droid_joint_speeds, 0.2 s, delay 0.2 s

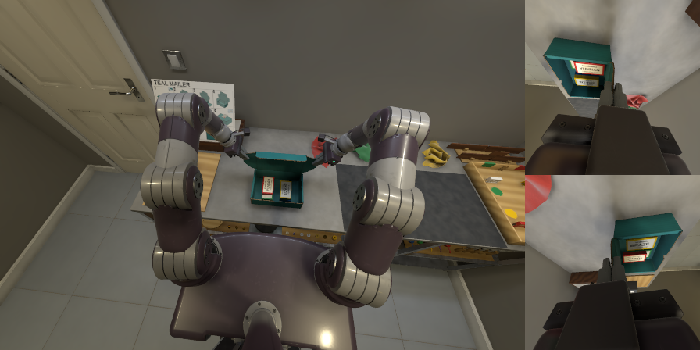R joints 12 44 16 83 42 44 43, 527 -185 182, 9 46 -88, -99 0 -11, 6. L joints 7 42 20 83 44 42 46, 525 139 184, 9 -46 -89, 99 0 10, 6. Torso joints 787. Base. Head 6 58. Camera 13 7 858, 53 6 -85, 10 -99 0

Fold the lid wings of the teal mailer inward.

[0.00, 0.00, 0.00, 0.00, 0.00, 0.00, 0.00, 1.00, 0.00, 0.00, 0.00, 0.00, 0.00, 0.00, 0.00, 1.00, 0.000, 0.000, 0.000, 0.00, 0.00, 0.00]
